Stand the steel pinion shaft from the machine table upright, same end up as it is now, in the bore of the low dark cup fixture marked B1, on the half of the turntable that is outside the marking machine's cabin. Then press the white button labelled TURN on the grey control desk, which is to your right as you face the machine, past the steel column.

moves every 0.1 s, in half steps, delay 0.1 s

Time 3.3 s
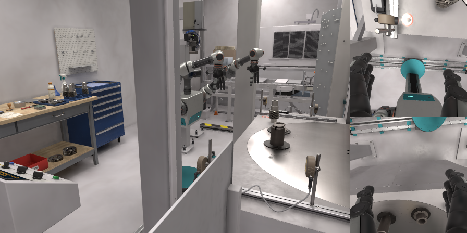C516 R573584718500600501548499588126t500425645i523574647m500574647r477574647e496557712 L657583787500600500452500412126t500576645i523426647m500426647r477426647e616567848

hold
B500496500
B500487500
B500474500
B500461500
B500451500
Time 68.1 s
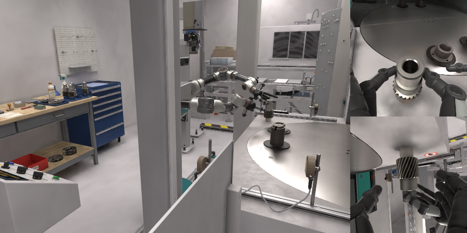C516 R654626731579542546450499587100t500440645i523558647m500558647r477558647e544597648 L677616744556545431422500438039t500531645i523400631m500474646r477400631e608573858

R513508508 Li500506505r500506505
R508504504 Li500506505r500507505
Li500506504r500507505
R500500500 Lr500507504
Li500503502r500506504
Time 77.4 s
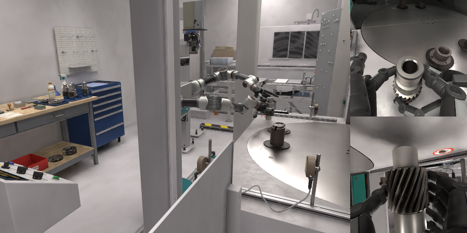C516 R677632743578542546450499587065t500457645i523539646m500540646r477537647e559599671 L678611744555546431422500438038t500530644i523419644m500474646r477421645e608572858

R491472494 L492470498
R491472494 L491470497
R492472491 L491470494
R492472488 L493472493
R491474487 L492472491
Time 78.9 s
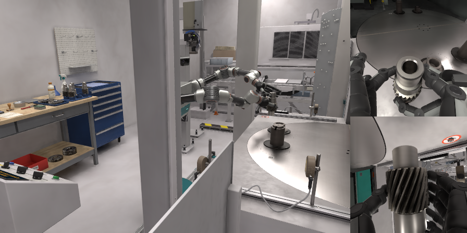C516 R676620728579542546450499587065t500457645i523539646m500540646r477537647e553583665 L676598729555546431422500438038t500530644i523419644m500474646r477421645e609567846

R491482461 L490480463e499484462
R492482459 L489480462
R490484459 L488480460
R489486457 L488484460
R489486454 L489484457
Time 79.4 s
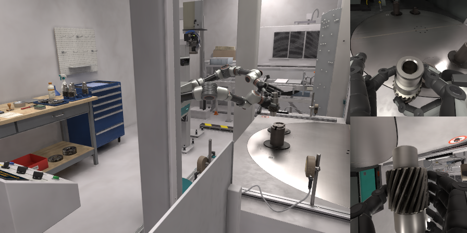C516 R675618717579542546450499587065t500457645i523539646m500540646r477537647e550577662 L676596718555546431422500438038t500530644i523419644m500474646r477421645e609564836

R491488453 L490486456
R491488453 L490486456
R492488455 L489486457
R492488455 L489486457
R490488456 L490486459
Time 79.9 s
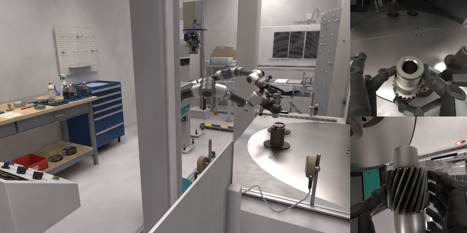C516 R674617704578542546450499587065t500457645i523539647m500540646r477537647e547571661 L675596705555546431422500438038t500530644i523419644m500474646r477421645e609565823

R490488456 L490486459
R491490458 L488488460
R491490461e496508483 L489488462
R491490461e496514479 L488488464
R491490461e497514481 L490488466
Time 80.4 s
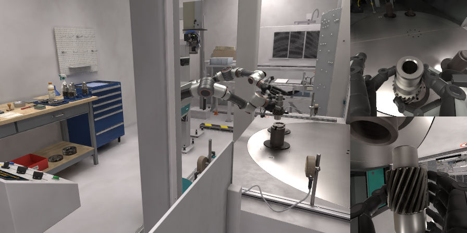C516 R674617692578542546450499587065t500457645i523539647m500540646r477537647e545570659 L674596693555546431422500438038t500530644i523419644m500474647r477421645e609567811

R490490466e496512483 L490488471
R492490469e495512484 L490488473
R491490475 L490488478
R491490479 L491488482
R492490484 L490488488
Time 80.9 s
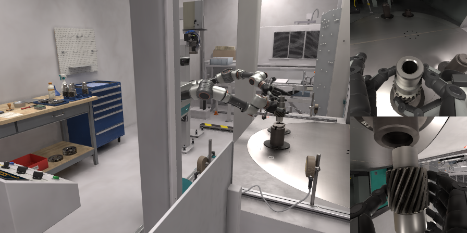C516 R673618683579542546450499587065t500457645i523539647m500540646r477537647e543573655 L674596683555546431422500438038t500530644i523419644m500474647r477421645e607570801

R492490488e501512490 L492488491
R493488493 L492486496
R492488496 L492486498
R493488500
hold
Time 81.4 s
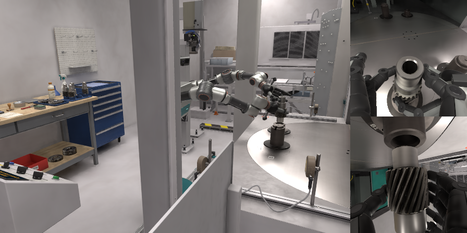C516 R673618679579542546450499587065t500457645i523539647m500540646r477537647e543575653 L673596680555546431422500438038t500530644i523419644m500474647r477421645e606571797

hold
hold
R492490503 L492488506
R492492503e502512492 L491490504
R492492503 L492492506
R491494501 L492494506
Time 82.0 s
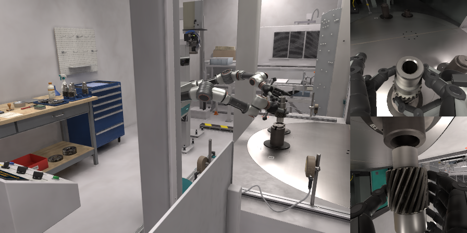C516 R673618680579542546450499587065t500457645i523539647m500540646r477537647e543576653 L674596681556546431422500438038t500530644i523419644m500474647r477421645e606571797

R492496503 L492494506
R492496503e499514491 L492496506
R492498503 L492498506
R491500501 L491498504
R492500503 L493498504
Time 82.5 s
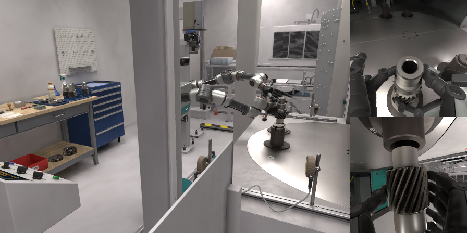C516 R673620680579542546450499587065t500457645i523539647m500540646r477537647e543580651 L673598681556546431422500438038t500530644i523419644m500474647r477421645e607572797

R493498504 L493498504
R493498504 L492498506
R492498503 L492498506
R492498503 L492498506
R492498503 L492498506
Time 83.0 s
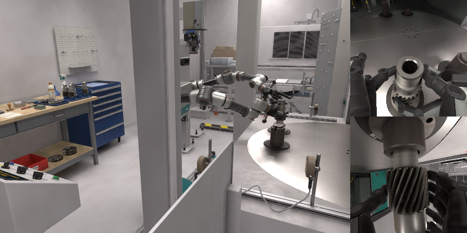C516 R673623680578542546450499587065t500457645i523539647m500540646r477537647e543582650 L673601681556546431422500438038t500530644i523419644m500474647r477421645e607572798

R494496502 L493496504
R494494502
L492490506
R491490501 L491490504
hold
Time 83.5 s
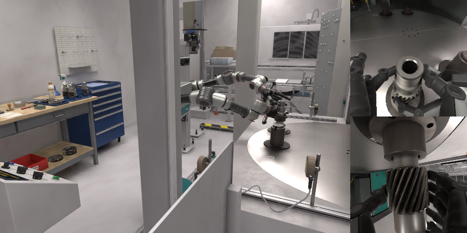C516 R673625680578542546450499587065t500457645i523539647m500540646r477537647e543583650 L674603681556546431422500438038t500530644i523419644m500474647r477421645e607573798

hold
hold
R492490503 L492490506
R492494503 L492492506
R492496503 L493496504
R492496503 L493498504
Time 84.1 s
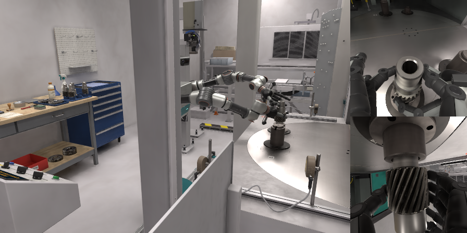C516 R673626680579542546450499587065t500457645i523539647m500540646r477537647e543584650 L673604681556546431422500438038t500530644i523419644m500474647r477421645e607573798

R494498502 L492498506
R494498502 L492498506
R492498503 L493498504t500477493i500501500m500536484r500501501
R491498501 L493498504
R491498501 L492498506
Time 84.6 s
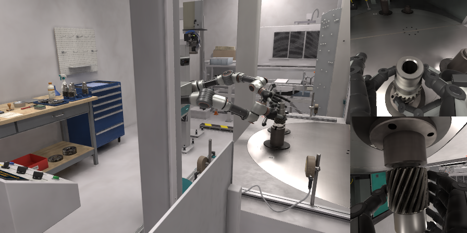C516 R673628680579542546450499587065t500457645i523539647m500540646r477537647e543586649 L673607681556546431422500438038t500530644i523420644m500474647r477422645e608574798

R492496503 L492498506i500502501r500501500
R494494502 L493496504
R494492502 L493494504
R494492502 L492494503
R496494501 L495494503
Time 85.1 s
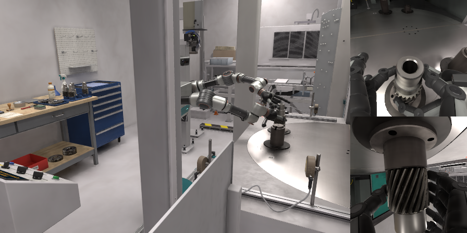C516 R673630680579542546450499587065t500457645i523539647m500540646r477537647e543587649 L673609681556546431422500438038t500530645i523422645m500474647r477423645e608574798

R496496501 L497496502
hold
R497496499 L497498502
R497498499
hold
hold
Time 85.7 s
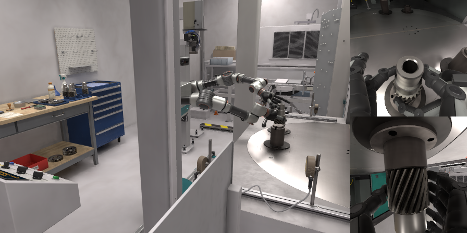C516 R673630680579541546450499587065t500457645i523539646m500540646r477537647e544588649 L673609681556545430422500438038t500530645i523422645m500474647r477423645e608575797

R498502501t500513498i500493499m500493499r500493499 L498500501t500488497m500519494
Rt500500501i500499500m500499500r500499500 L498498501t500501500m500501500
Rt500499500i500501500m500501500r500501500 Lm500499500
Rt500499500i500502500m500502500r500502500 Lt500501500m500499500
R500502500t500499500i500502500m500502500r500502500 Lt500502500m500499500
Rt500498500i500503500m500503500r500503500 Lt500503500m500498500
Rt500492500i500509500m500508500r500511500 Lt500509500i500490495m500490499r500489495
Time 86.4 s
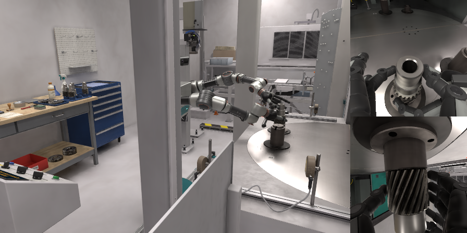C516 R673630680579541546450499587070t500454645i523541646m500542646r477540647e544588649 L673609681556545430422500438044t500533645i523422645m500471647r477423645e608575797

Rt500487500i500514500m500513500r500516500 Lt500512500i500486492m500486499r500483491
Ri500513500m500512500r500514500 Lt500509500i500486492m500489500r500481488
Rt500493500m500508500 Li500487491m500494500r500486490
Li500488491r500491492
Lr500494495
